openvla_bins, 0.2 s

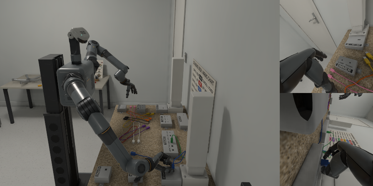R 164 385 1157, 90 41 15, 11 -53 84, 12, tips 16 27 123, 25 67 125, 6 44 71, -13 41 63. L -74 13 1930, 10 96 28, -58 28 -76, 96, tips 17 13 122, 29 -106 123, 6 -107 125, -18 -107 121. Base. Camera 808, 0 -94 -34

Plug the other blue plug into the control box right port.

116 119 127 128 128 129 28 128 127 129 128 128 128 128 128 129 128 128 129 128 128 128 128 128 128 255 128 128 128 128 128 128 128 128 128 128 128 128 128 128 128
